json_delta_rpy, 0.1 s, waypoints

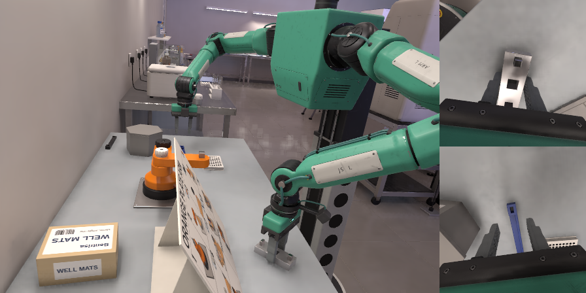R 435 -356 92, 0 1 -100, -100 8 0, 46. L 337 412 17, 0 0 -100, 83 56 0, 37. Base. Camera 704 977 515, -30 -89 -34, -95 29 9

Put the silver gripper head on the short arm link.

{"right": {"rotation": {"roll": 0.0, "pitch": -0.1, "yaw": 0.7}}, "left": {"position": {"x": 0.0, "y": 0.0, "z": 20.0}, "grip": 0.25}, "base": {"forward": 0.8, "left": -0.1, "turn_left": 0.0}}
